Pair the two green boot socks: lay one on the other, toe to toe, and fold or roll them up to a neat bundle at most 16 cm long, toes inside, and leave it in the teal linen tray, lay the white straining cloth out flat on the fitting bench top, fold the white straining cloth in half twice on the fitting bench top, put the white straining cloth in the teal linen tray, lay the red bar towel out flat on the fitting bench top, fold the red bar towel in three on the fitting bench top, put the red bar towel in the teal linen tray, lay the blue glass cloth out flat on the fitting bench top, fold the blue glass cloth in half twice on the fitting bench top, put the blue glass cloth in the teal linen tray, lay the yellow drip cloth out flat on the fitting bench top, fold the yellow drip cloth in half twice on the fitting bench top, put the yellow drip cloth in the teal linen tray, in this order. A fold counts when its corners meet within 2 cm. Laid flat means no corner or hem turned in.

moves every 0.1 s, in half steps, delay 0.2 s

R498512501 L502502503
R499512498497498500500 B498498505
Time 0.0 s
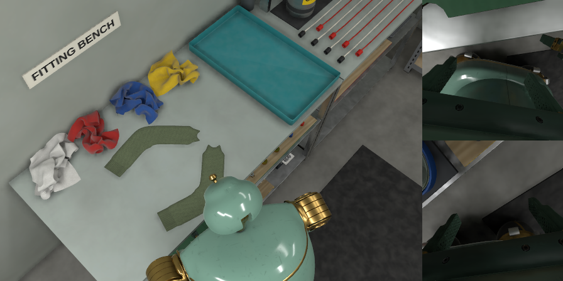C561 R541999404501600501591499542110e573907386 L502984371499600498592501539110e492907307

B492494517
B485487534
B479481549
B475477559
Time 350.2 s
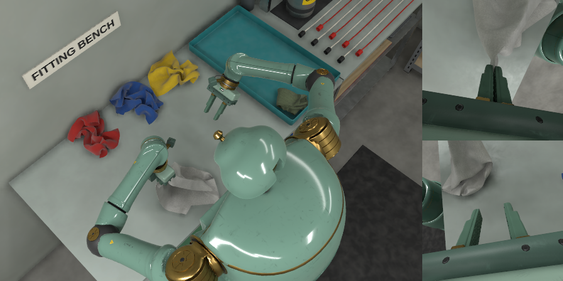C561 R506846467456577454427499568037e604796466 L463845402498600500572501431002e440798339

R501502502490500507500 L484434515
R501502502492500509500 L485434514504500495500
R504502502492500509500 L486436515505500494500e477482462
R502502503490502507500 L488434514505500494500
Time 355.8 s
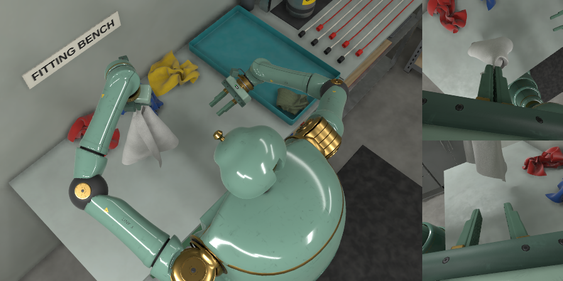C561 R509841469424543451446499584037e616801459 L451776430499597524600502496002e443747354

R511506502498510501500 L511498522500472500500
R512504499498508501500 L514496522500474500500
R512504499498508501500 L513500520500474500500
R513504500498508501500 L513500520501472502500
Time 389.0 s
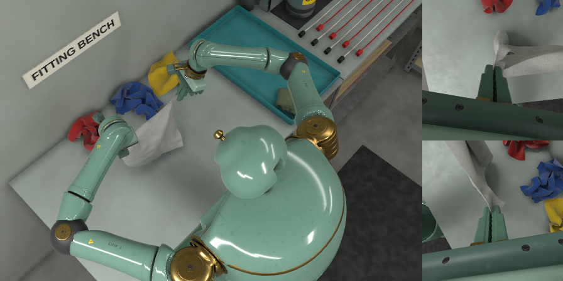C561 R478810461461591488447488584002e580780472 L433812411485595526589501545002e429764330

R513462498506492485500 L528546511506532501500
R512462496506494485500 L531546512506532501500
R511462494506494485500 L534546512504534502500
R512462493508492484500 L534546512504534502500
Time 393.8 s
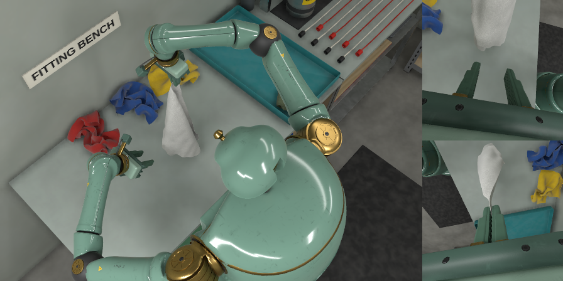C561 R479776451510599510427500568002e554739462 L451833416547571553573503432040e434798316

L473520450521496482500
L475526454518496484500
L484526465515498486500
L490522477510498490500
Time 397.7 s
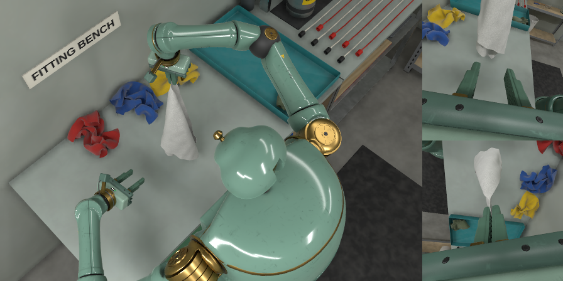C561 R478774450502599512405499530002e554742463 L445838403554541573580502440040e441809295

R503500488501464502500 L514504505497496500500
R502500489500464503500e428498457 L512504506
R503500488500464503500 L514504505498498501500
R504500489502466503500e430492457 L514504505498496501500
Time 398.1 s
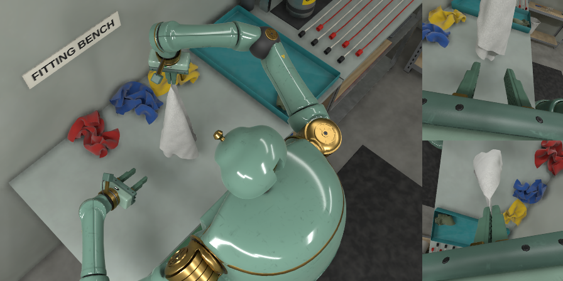C561 R477773450498599511400498508002e554743464 L447838404552540575582502442040e442810295

R503502488501466502500 L514506505
R502500489500464503500 L510504503500496500500
R502502489500464503500 L507504502
R504502489502466503500
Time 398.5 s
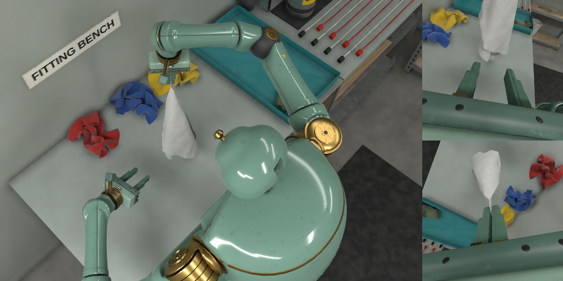C561 R476772450495599510401496486002e554744464 L449839405551540576583502444040e443810294

R504500489504466502500e429488456
R503502490504466499500
R503502490507466500500 L507504502
R502504489507464500500
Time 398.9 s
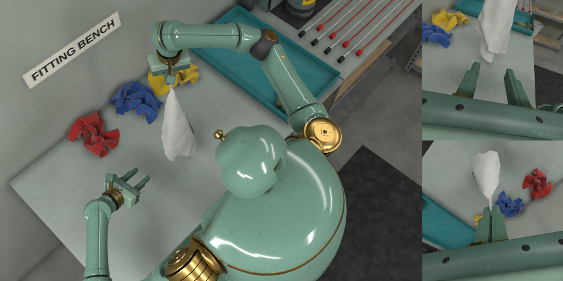C561 R475772449492599508407495464002e554746465 L449839405550539577583503445040e443810294

R502502489504464499500
R502502489504466499500e423490451
R502502489507466500500
R500500490508464501500
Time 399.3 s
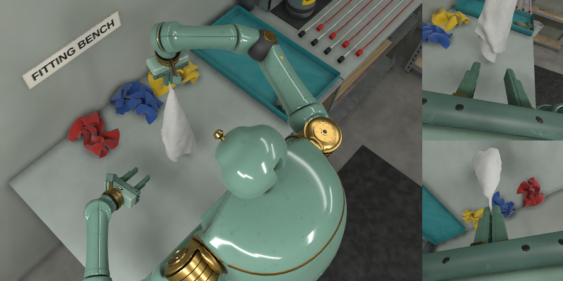C561 R474772449491599509417498444002e552747464 L449839405550539577583503445040e443810294

R499500488506464501500e423494451
R502502489504464499500
R502500489507466500500
R500502487507466500500
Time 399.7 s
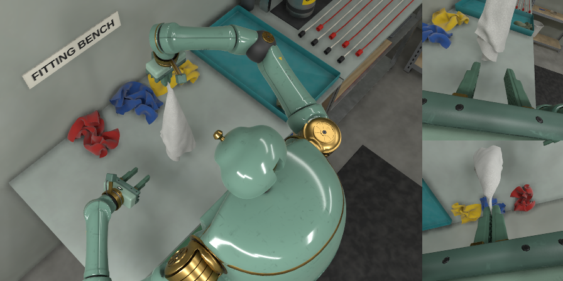C561 R472772449490599510431500428002e551747464 L449839405550539577583503445040e443811294

R502500486507464500500e424496449
R503502488506464501500
R503500488506464501500e430490450
R500502487506464501500
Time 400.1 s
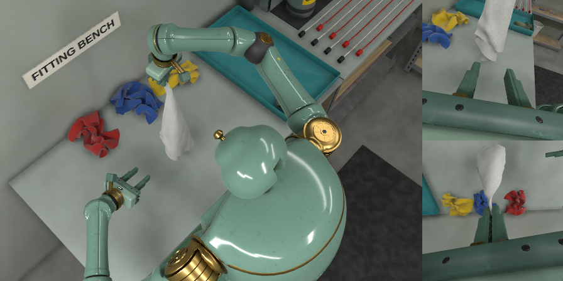C561 R471772448489599511448504414002e550748463 L449839405550539577583503445040e443811294

R500500487508464501500
R502504486507464500500e424496449 L506504501
R502502486507464500500
R502498486507464500500
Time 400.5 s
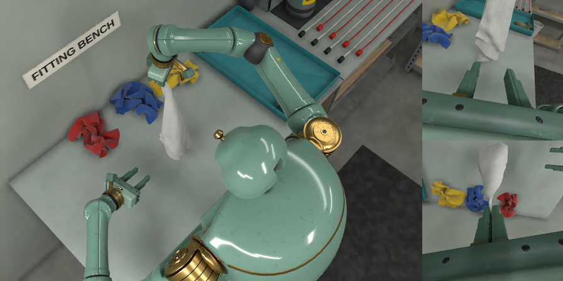C561 R469772448487598512468507405002e549748463 L449839405550539577583503445040e443811294

R504500485507464500500
R502500486507464500500e426492448
R502500486509464498500
R504498485509464498500e427488447
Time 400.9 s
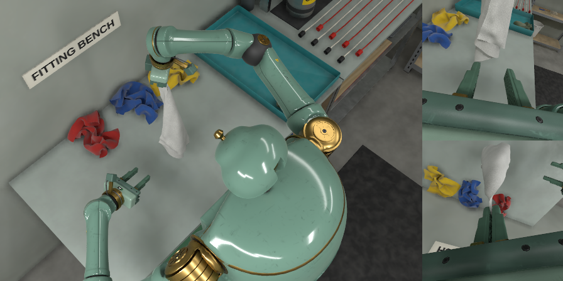C561 R468772448486598512490511401002e548749462 L449839405550539577583503445040e444810294

R502498483506464498500
R502498486506464498500
R502500486507464500500e427496447
R501500484507464500500
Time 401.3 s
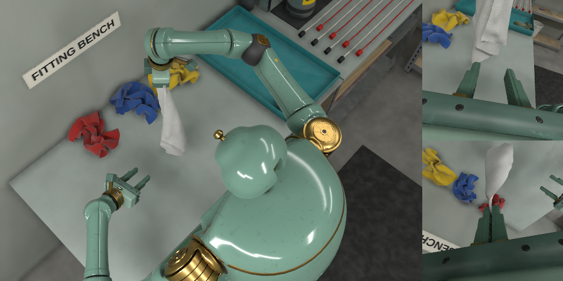C561 R467771447486598513512514402002e547748462 L449839405550539577583503445040e443811294

R502498483509462498500
R502500483509462498500
R502500486508464501500
R502500486508466501500
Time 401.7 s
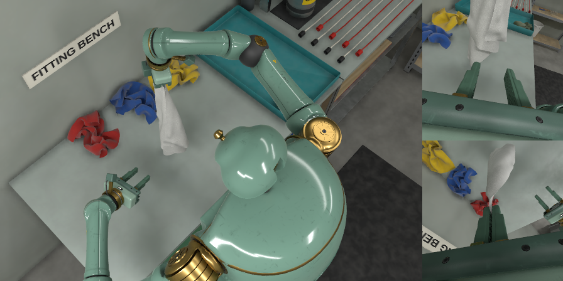C561 R465771447486598513533517407002e546749461 L449839405550539577583503445040e443811294

R504498485507468500500
R504496482506474501500
R505496484505480504500
R505496486505484504500
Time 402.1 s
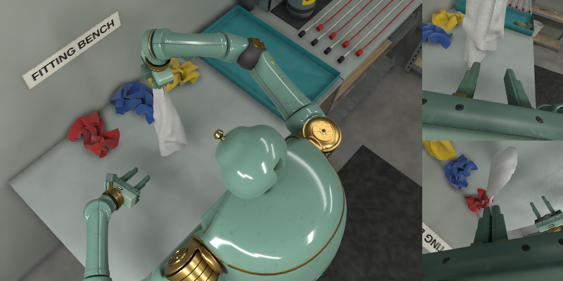C561 R464771447485598513551519416002e544751460 L449839405550539577583503445040e443811294

hold
hold
hold
hold
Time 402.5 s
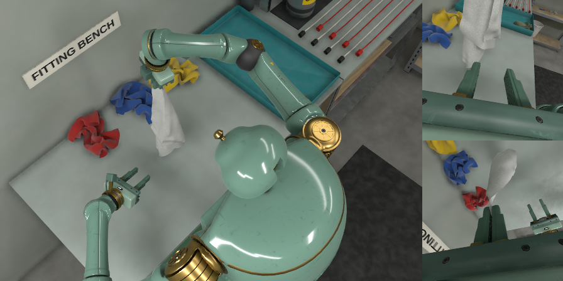C561 R464771447485598513557520420002e544752460 L449839405550539577583503445040e443811294

hold
R507494482
hold
R507494482
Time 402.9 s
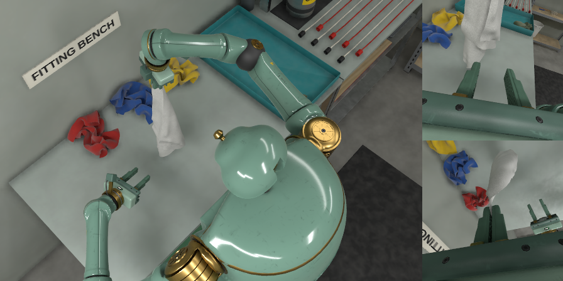C561 R464771447485598513557520420002e544752460 L449839405550539577583503445040e443811294

R508496484
hold
hold
hold
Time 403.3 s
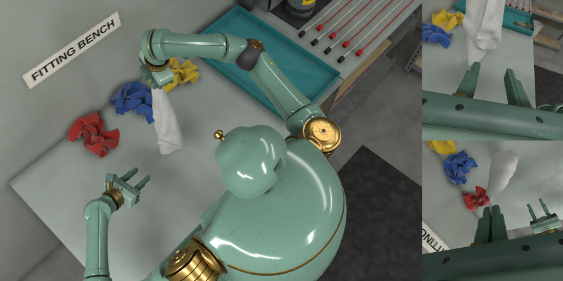C561 R464771446485598513557520420002e544751460 L449839405550539577583503445040e443811294

hold
hold
hold
hold
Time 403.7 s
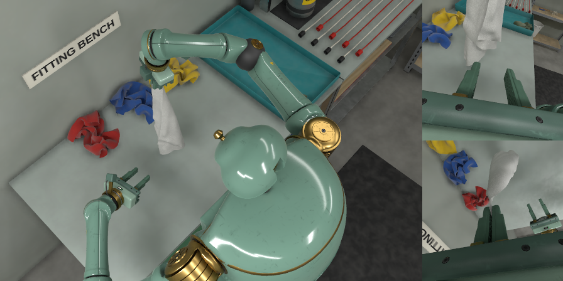C561 R464771446485598513557520420002e544751460 L449839405550539577583503445040e443811294

hold
hold
hold
hold
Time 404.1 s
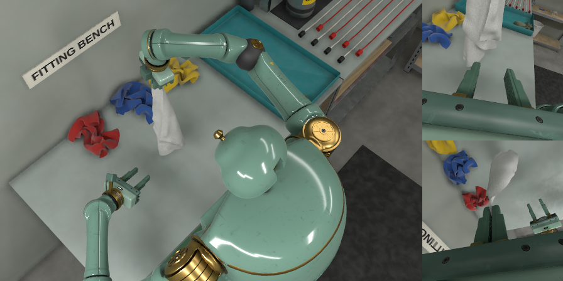C561 R464771446485598513557520420002e544751460 L449839405550539577583503445040e443811294

hold
hold
hold
hold
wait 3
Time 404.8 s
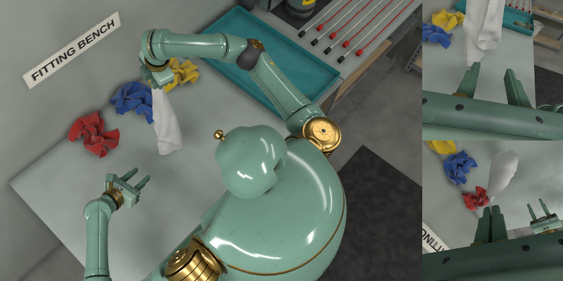C561 R464771446485598513557520420002e544751460 L449839405550539577583503445040e443811294

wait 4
R510496483504490502500 L509504506497502500500
R514496482504486502500 L514504509497504500503
R518496481502482503500 L521504514500508500500
R523498478502480503500 L525506516500512500495
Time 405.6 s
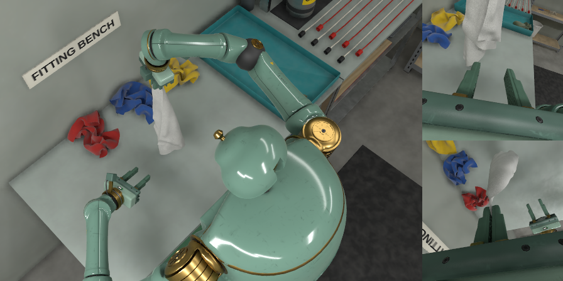C561 R464771446485598513557520421002e544751460 L449839406551539577583502444040e443811294

R528498477502478503500 L529508518499516498500
R529498476502478503500 L530508520500518497500
R528498477501478502500 L530506520502516499500
R528498477501478502500 L530506517502516499500
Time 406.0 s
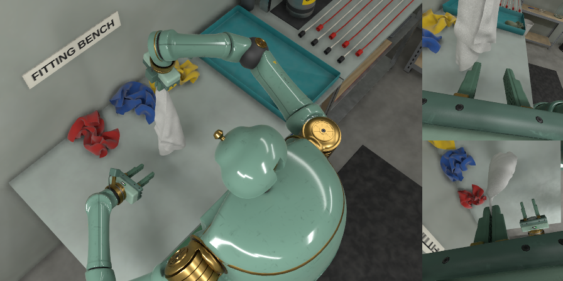C561 R468771444483598512565520426002e546752462 L453839409559537572577502436038e444813300

R529500478501478502500 L530506517500516497500
R530502480501478502500 L529504518500518497497
R530502483501480502500 L530506520499518498500
R530502487500480500500e452490469 L532506519500516500500
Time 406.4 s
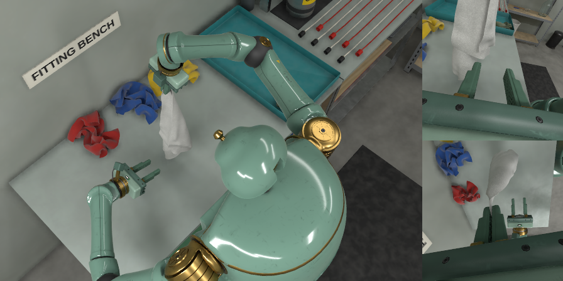C561 R472771441482598509573520435002e550753464 L459840413568534565569502428038e445815308

R529502486500480500500 L530508517502516499500
R528500487498482501500 L529508516502516499500
R524500489498482501500 L528506517500516497500
R522500493500484500500 L528506517499514498503
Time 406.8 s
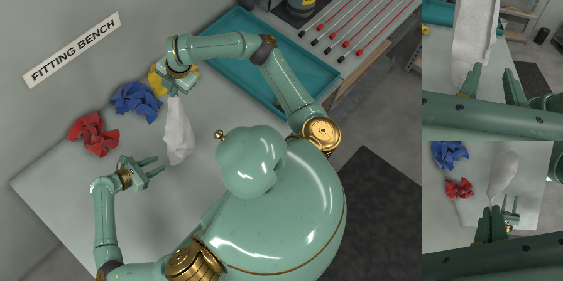C561 R477771438481598507581520445002e553753466 L464841417576531557559502419035e446816317

R518500494500488500500 L522504513500510500500
R514500495498492501500 L518504507500508500495
R510502497 L512504503
R507502500
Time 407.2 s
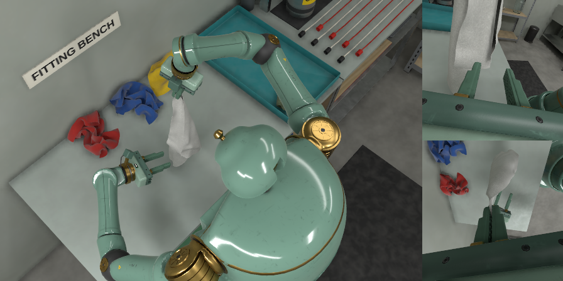C561 R480771436481598505586520453002e556754467 L468841420582530550551502414038e448816325

L506502501498500501505
L506502498
hold
hold
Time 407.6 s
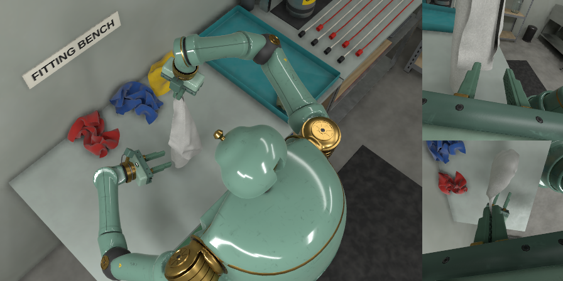C561 R481771436480598505586520454002e556754467 L469841421582529549550502414033e448816326

hold
hold
hold
hold
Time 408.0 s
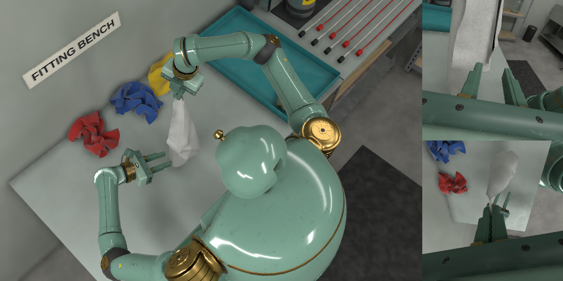C561 R481771436480598505586520453002e556754467 L469841421582529549550502414033e448816326

hold
hold
hold
hold
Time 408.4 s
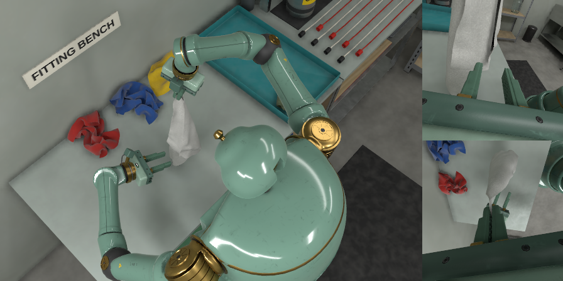C561 R481771436480598505586520453002e556754467 L469841421582529549550502414033e448816326

hold
hold
hold
hold
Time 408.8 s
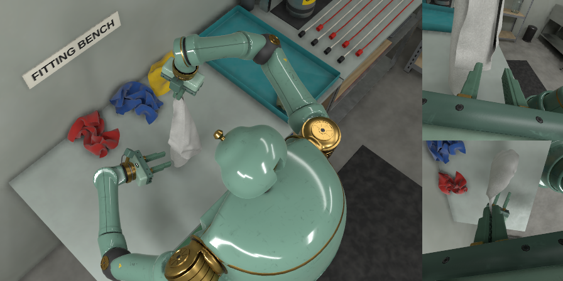C561 R481771436480598505586520453002e556754467 L469841421582529549550502414033e448816326

hold
hold
hold
hold
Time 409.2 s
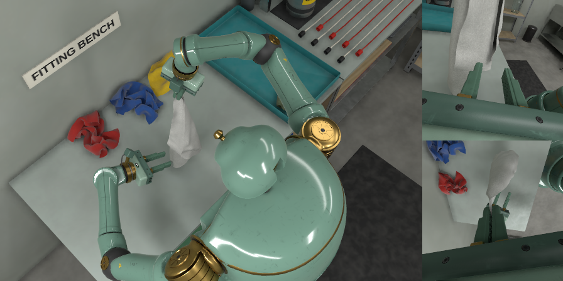C561 R481771436480598505586520453002e556754467 L469841421582529549550502414033e448816326

hold
hold
hold
hold
hold
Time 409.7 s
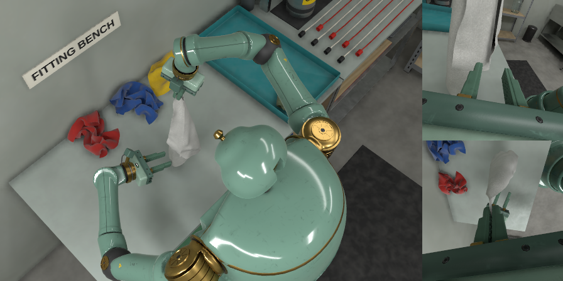C561 R481771436480598505586520453002e556754467 L469841421582529549550502414033e448816326

hold
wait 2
L507504500498500501503
L510504503
L515506504498500501495
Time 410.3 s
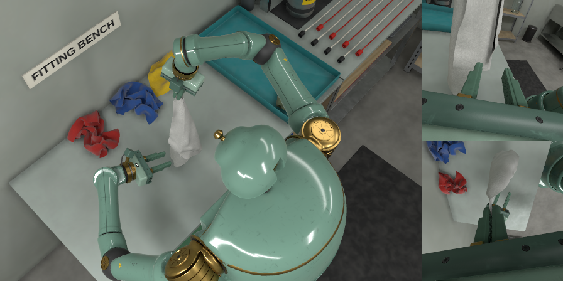C561 R481771436480598505586520453002e556754467 L469841421582529549550502414033e448816326

L520506507
L526508508
L530510510
L532512513
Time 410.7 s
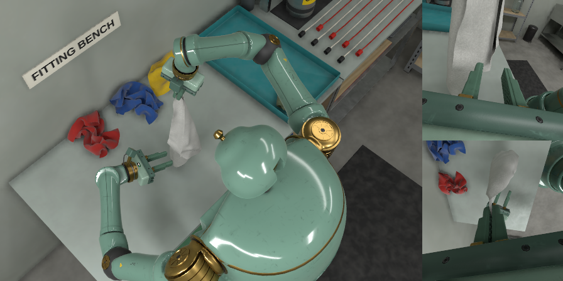C561 R481771436480598505586520453002e556754467 L471842422582530549551502414031e449816327

L534512515
L532514516498502501503
L531512514
L530512513500500500496
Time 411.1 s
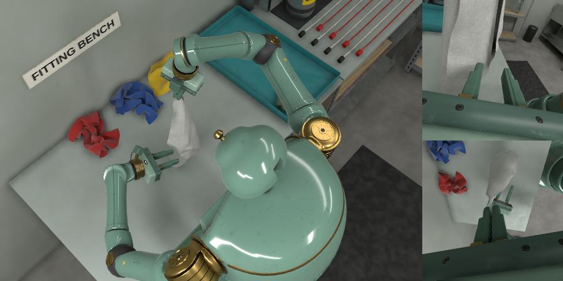C561 R481771436480598505586520453002e556754467 L476844425582530549550502414031e452818329

L528512511e495496504
L527508510
L522506506
L518508504
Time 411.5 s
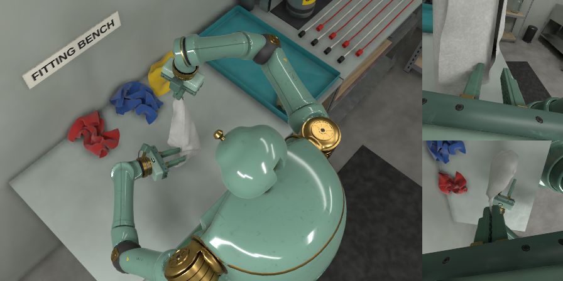C561 R481771436480598505586520453002e556754467 L482846428583529548550503413028e454819332

L513506500
hold
hold
hold
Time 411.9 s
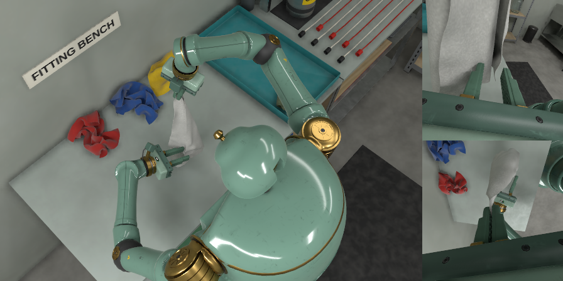C561 R481771436480598505586520453002e556754467 L485847429582529549550503413028e455820333

hold
hold
hold
hold
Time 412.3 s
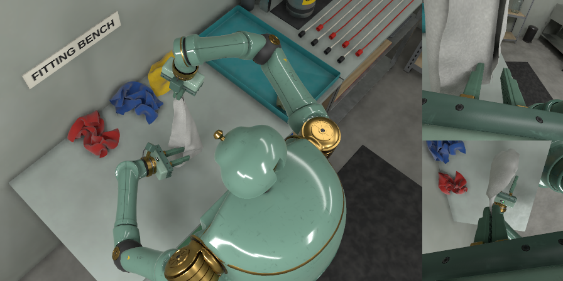C561 R481771436480598505586520453002e556754467 L485847429582529549550503413028e455820333

hold
hold
hold
L506502501498500501472
hold
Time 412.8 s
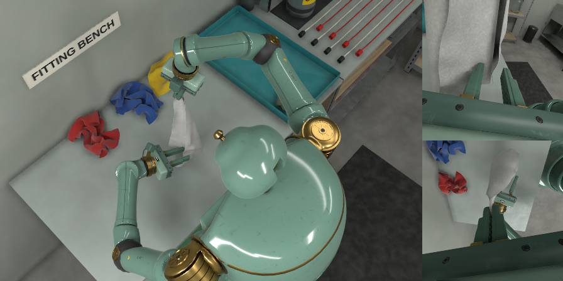C561 R481771436480598505586520453002e556754467 L485847429582529549550503413028e455820333

hold
hold
hold
hold
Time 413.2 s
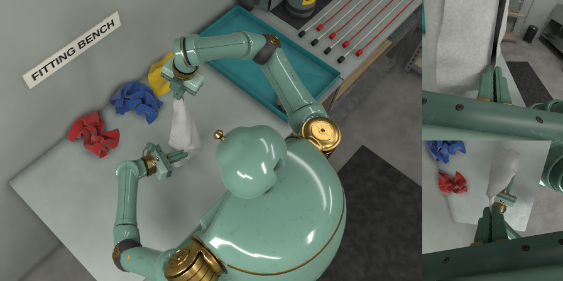C561 R481771436480598505586520453002e556754467 L485847429582529549550503414002e455820333

hold
hold
hold
hold
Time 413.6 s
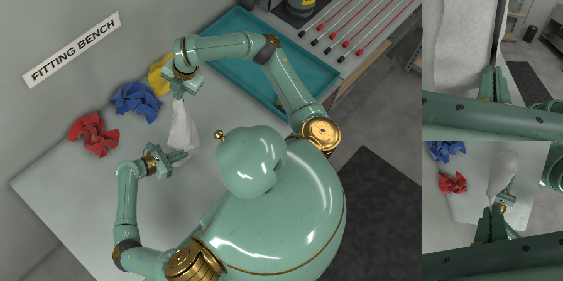C561 R481771436480598505586520453002e556754467 L485847429582529549550503414002e455820333

hold
hold
hold
hold
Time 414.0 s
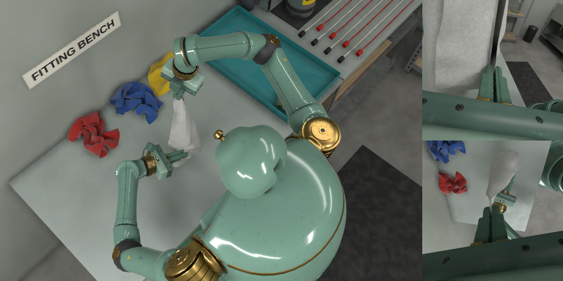C561 R481771436480598505586520453002e556754467 L485847429582529549550503414002e455820333

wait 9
R505502504498504501500 L502502496
R507504502498510501500 L500500493497500502500
R507504502498518501500 L497498490497498502500
R507504502498522501500 L496498488497498502500
R507506502496526501500 L495498484495498504500
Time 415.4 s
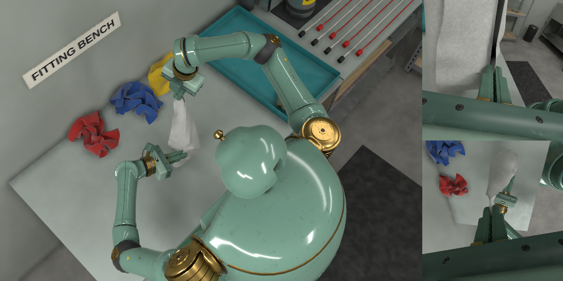C561 R481771436481598505584519449002e556754467 L484846428582530549550502414002e454819332

R508506504496530501500 L495498484496498505500
R510506503496532501500 L494498485496498505500
R510506503496530501500 L495496486496498505500
R507508502497530500500 L494494485496496505500
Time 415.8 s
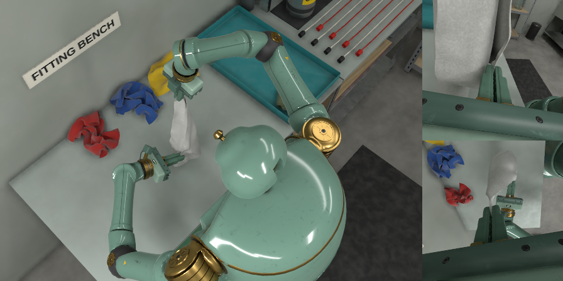C561 R482773436482598508571518432002e557752468 L482845425580533550552502415002e452819328

R507508502496530498500 L492496486495496504500
R510508503496530501500 L492498486495498504500
R511508504496532501500 L493498488496498505500
R511508504496532501500 L493498488496498505500
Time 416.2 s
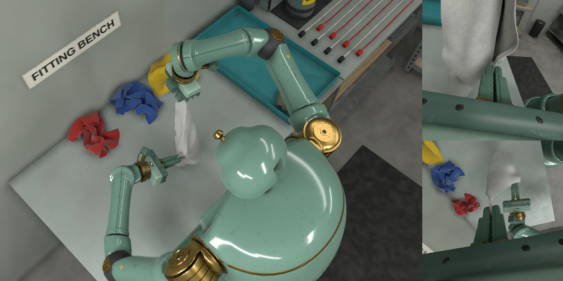C561 R482774437485599509554516417002e558749467 L479844422578536551554502416002e449818324

R510508503497530500500 L492496486496498505500
R510508503496530498500 L492494486495496506500
R510506503494530499500 L493494488
R512508503496530501500 L493496488494498505500
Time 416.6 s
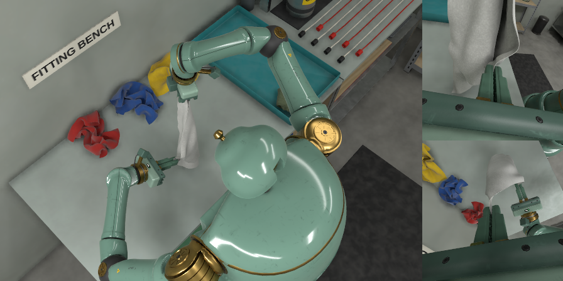C561 R484776437488599510532514406002e560746467 L476842419575540552556503417002e447816321

R512508503497530502500 L494496489493498508500
R510506503497530502500 L494496489493496508500
R508508504496530501500 L496494488493496508500
R508508504496532501500 L495494486493496508500
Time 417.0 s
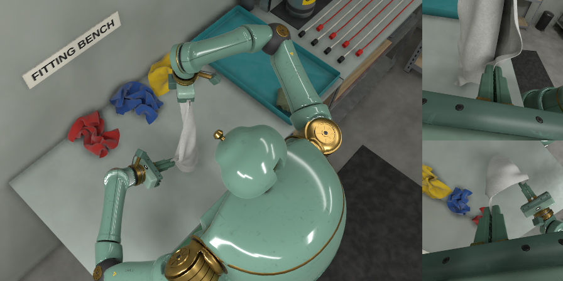C561 R485777437490599510510511401002e562744467 L473840417573545552558502418002e444814318

R509506506496532501500 L496494488493498508500
R510506507496530501500 L496494488493498508500
R512508506496530501500 L496494491492498509500
R511508504497530502500 L494496492492496509500
